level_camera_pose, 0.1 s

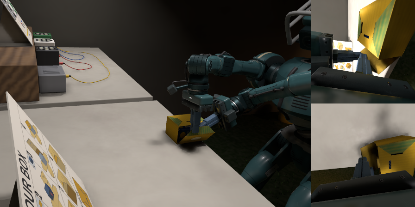R 163 399 839, 5 99 -11, -41 12 90, 0. L 190 401 866, -81 40 -42, 42 91 6, 0. Base. Camera 474, 3 36 93, 100 -9 0
R541600460505599489459512590000 L548600466419540458542591506000 B500500500

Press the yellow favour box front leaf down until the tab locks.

hold
